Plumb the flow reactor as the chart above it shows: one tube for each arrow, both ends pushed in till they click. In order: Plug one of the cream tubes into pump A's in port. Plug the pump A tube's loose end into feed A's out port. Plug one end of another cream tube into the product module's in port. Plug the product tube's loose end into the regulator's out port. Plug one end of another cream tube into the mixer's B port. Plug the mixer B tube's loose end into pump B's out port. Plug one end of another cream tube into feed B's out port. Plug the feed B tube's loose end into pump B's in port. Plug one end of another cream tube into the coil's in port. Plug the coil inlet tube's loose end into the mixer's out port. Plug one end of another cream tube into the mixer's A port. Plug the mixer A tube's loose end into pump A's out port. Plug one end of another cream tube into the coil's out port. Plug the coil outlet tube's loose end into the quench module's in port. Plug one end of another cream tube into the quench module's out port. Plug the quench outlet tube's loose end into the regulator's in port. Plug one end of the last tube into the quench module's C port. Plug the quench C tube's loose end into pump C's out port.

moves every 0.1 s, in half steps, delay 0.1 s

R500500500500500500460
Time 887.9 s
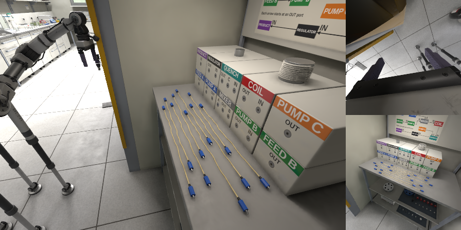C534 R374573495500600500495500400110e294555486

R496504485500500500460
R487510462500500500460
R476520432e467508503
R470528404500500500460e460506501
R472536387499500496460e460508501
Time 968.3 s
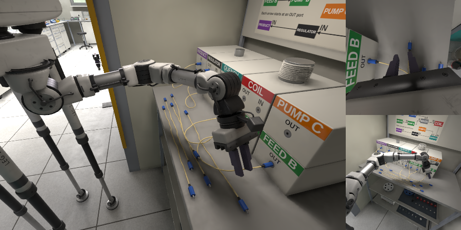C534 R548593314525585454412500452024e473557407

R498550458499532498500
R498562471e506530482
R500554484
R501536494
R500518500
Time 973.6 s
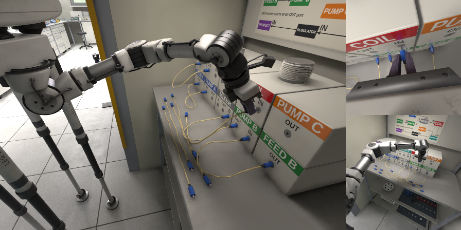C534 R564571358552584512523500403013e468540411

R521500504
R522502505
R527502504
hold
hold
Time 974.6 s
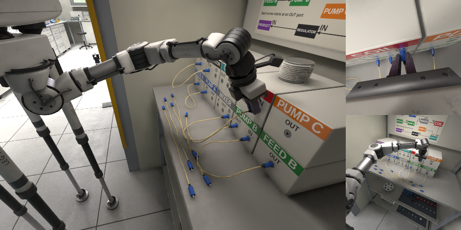C534 R566571359550585512523500403013e470540409

hold
hold
hold
R500500500
hold
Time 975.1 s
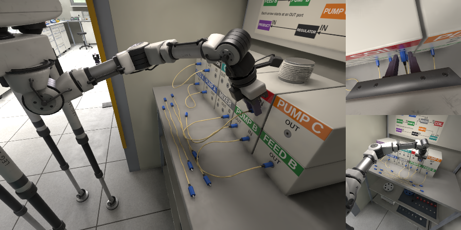C534 R567571359551585512523500403026e470540409

hold
R487482500
R469464499500500500503e484474515
R433456509500490500500e469466535
R402462522500476500500e459466548
R387478528500460500500e460466542
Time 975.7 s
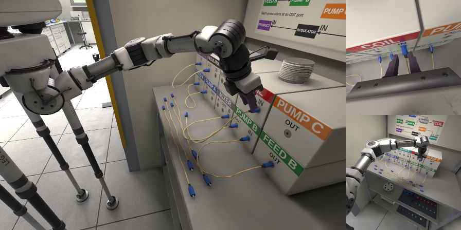C534 R557564360551585515528500404027e464534416

R387494534500446500495e465470533
R394512546501442502500e468478531
R405524560500440503500e469488532
R427540578500440503500e472502535
R449552589500440503500e476514534
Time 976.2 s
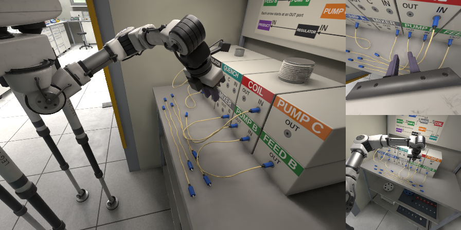C534 R531565370541585535565500424024e456530423

R466560599501440502500e481522533
R474564600501440502500e477508529
R476564598500442500500e473496524
R475564597500444500500e477508526
R477576590500458500500e479530532
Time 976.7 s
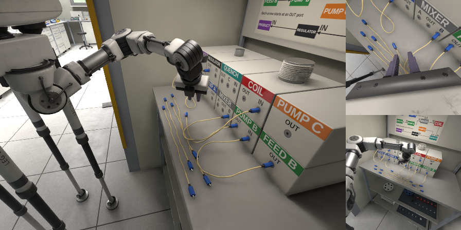C534 R520582398514585551597500474024e448533433

R483588578498474501500e479540535
R488588553500488500500
R494578528
R497560510
R500540503
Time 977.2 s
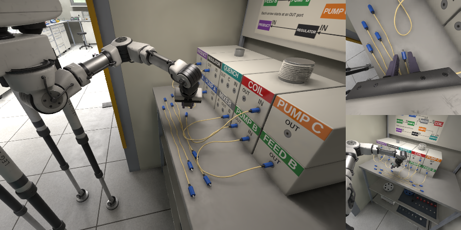C534 R517603413504585553600500492024e445543440

R500518500
hold
hold
R498514501498500501495
R497526502e501508502
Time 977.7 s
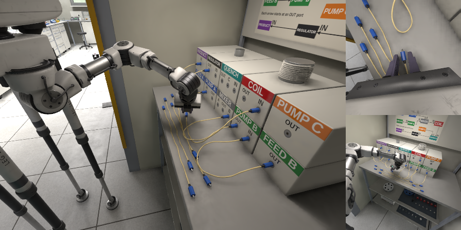C534 R517607413505585553600500491024e445545440

R497526502
R498518501500500500505
hold
R501504502500500500481
hold
